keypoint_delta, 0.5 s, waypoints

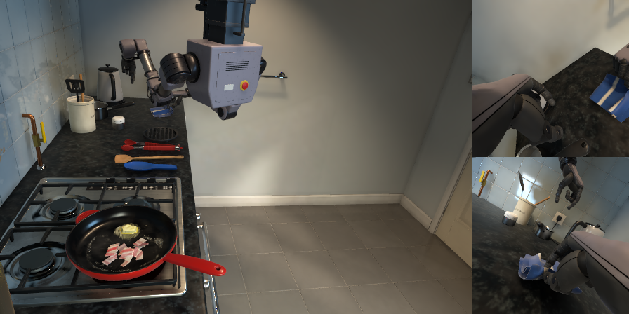R -345 655 1976, -43 86 -27, -85 -49 -19, 0, tips 14 40 122, 21 53 123, 5 44 63, -12 43 56, -28 40 51. L -540 486 1885, 0 100 0, 25 0 -97, 25, tips 15 -19 124, 23 -74 126, 5 -43 74, -11 -40 66, -27 -38 59. Base. Camera 695, 4 43 90, 100 -10 0

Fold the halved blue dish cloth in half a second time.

R522518507491496498485488497t501490502i501510502m500501508r500499507l500499506 L500500500501500496498500504t501500500i500501500m500500500r500500500l500500500 B500500500
